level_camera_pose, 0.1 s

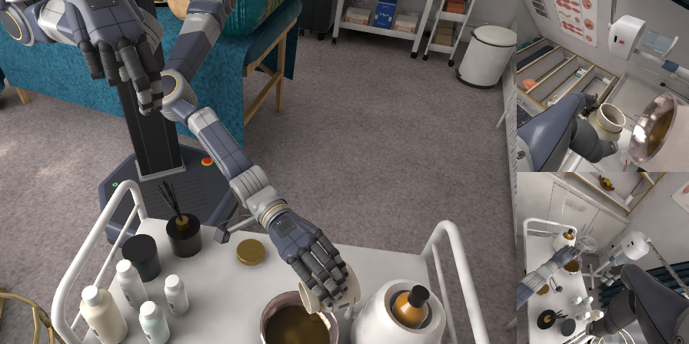R -164 274 452, 0 100 0, 57 0 -82, 80, tips 15 -1 125, 24 94 125, 7 94 126, -10 40 66, -22 40 59. L 115 578 320, 62 57 -55, -6 73 69, 60, tips 19 -13 124, 22 -87 125, 4 -88 125, -12 -86 121, -27 -78 109. Camera 1287, 1 69 72, 100 -1 0
R459569363500600500557500418080t500500500i500500500m500500500r500500500l500500500 L529644330562557445494573569060t500500500i500500500m500500500r500500500l500500500

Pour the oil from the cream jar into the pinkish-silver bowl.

L530644330555561443485574565045t504440473i498537492m501524496r501507499l500499500
